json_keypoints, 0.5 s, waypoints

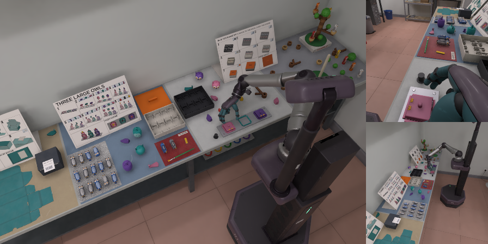R 466 85 67, -55 15 -82, 14 99 9, 70, tips 15 4 124, 23 89 125, 6 90 126, -10 40 66, -22 39 59. Base. Camera -404 719 1526, 54 -21 -81, -42 -91 -5
{"arm": {"points": [531.1, 67.1, 166.4, 459.4, 40.1, 63.6, 471.6, 129.3, 71.3], "thumb": [15.3, 4.1, 124.5], "index": [23.2, 88.9, 125.3], "middle": [5.9, 90.0, 125.6], "ring": [-9.8, 40.0, 65.7], "little": [-21.5, 38.8, 59.5]}, "base": [0.0, 0.0, 0.000]}

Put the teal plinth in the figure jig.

{"arm": {"points": [538.9, -17.3, 177.1, 455.7, -13.6, 79.6, 518.6, 50.5, 70.1], "thumb": [15.4, 3.5, 124.5], "index": [23.2, 89.1, 125.3], "middle": [5.9, 90.1, 125.5], "ring": [-9.9, 40.0, 65.9], "little": [-21.1, 39.1, 59.6]}}
